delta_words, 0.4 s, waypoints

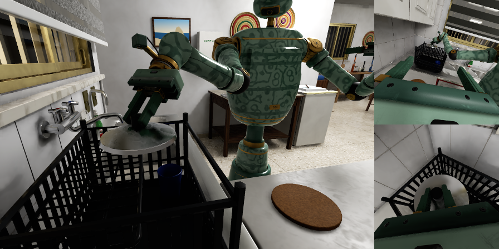R -102 111 356, -34 62 -71, -90 1 44, 27. L 595 -21 652, -94 7 -34, -34 -1 94, 110. Camera 442, 0 33 94, 100 1 0

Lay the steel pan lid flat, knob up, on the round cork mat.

R right 149 up 1 away 37 ccw 12 close 10 L right 0
